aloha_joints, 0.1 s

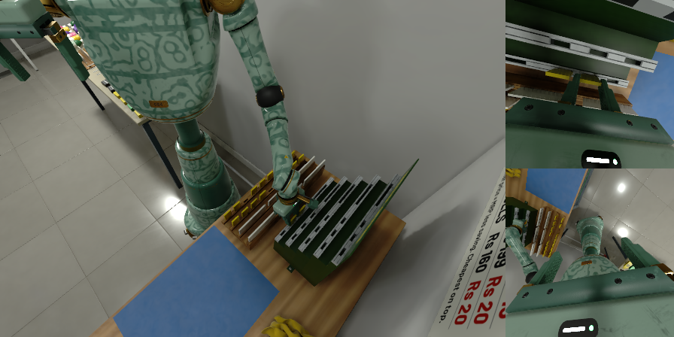R joints 122 25 -93 106 -96 112 -136, 342 -65 714, 0 0 -100, 0 -100 0, 110. L joints 7 22 -1 69 35 -79 66, 390 442 167, 16 18 -97, 74 -67 0, 35. Torso joints 711. Base. Camera 728 337 959, -57 -4 -82, -3 100 -3
[0.126, 0.383, -0.010, 1.197, 0.610, -1.377, 1.150, 0.32, 2.129, 0.429, -1.627, 1.849, -1.675, 1.958, -2.366, 1.00, 0.711, 0.000, 0.000, 0.000]

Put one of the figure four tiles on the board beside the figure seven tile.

[0.124, 0.383, -0.009, 1.200, 0.611, -1.379, 1.150, 0.45, 2.129, 0.428, -1.626, 1.850, -1.674, 1.958, -2.366, 1.00, 0.711, 0.000, 0.000, 0.000]
